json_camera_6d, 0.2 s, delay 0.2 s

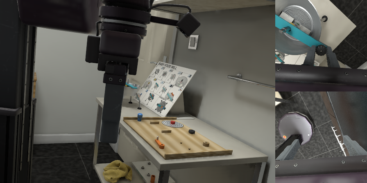R -36 39 370, -13 97 18, 3 19 -98, 110. L -93 -81 1533, -13 97 18, -81 -21 55, 26. Base. Camera 360, 13 -97 -18
{"right": {"position": [-0.036, 0.039, 0.370], "rotation": [0.990, 0.125, 0.059, 0.034, 0.188, -0.982], "gripper": 0.110}, "left": {"position": [-0.093, -0.081, 1.533], "rotation": [-0.572, 0.073, -0.817, -0.809, -0.213, 0.548], "gripper": 0.026}, "base": [0.000, 0.000, 0.000]}

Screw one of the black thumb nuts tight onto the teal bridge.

{"right": {"position": [-0.036, 0.039, 0.370], "rotation": [0.990, 0.126, 0.059, 0.034, 0.189, -0.981], "gripper": 0.110}, "left": {"position": [-0.092, -0.081, 1.533], "rotation": [-0.984, -0.100, -0.144, -0.123, -0.195, 0.973], "gripper": 0.021}, "base": [0.000, 0.000, 0.000]}
